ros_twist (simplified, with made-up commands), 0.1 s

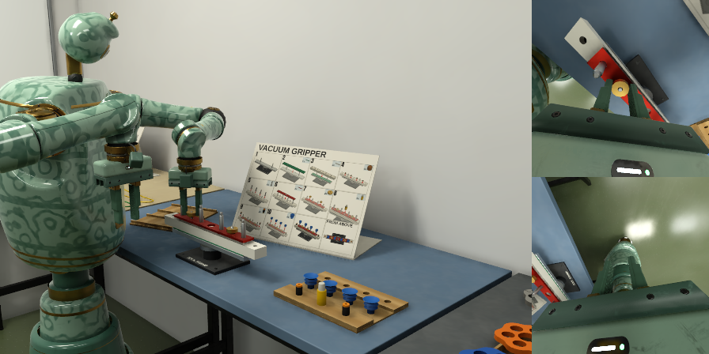R 290 -337 231, 0 0 -100, -65 -76 0, 28. L 335 69 122, 0 1 -100, 100 -9 0, 28. Base. Camera 689 -1479 586, -9 97 -23, 100 9 -1

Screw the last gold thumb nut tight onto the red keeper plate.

right_twist: {linear: {x: 0.000, y: 0.000, z: 0.000}, angular: {x: 0.00, y: 0.00, z: 0.00}}
right_gripper: {position: 0.028}
left_twist: {linear: {x: 0.000, y: 0.000, z: 0.000}, angular: {x: -0.01, y: -0.01, z: -1.97}}
left_gripper: {position: 0.000}
cmd_vel: {linear: {x: 0.000, y: 0.000}, angular: {z: 0.00}}
